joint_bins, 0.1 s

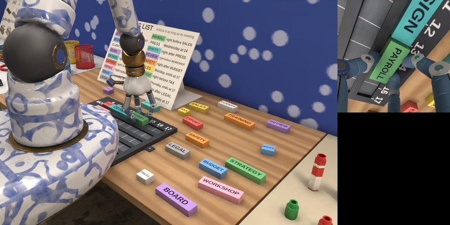R joints -28 40 -8 123 15 13 7, 436 135 37, 9 1 -100, 100 0 9, 32, tips 0 -30 147, 18 11 147, -18 11 147. Torso joints 565. Base. Camera -199 -583 514, 66 61 -44, 68 -73 1

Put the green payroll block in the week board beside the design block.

127 128 128 128 128 128 128 30 128 128 128 128 128 128 128 128 128 128 128 128 128
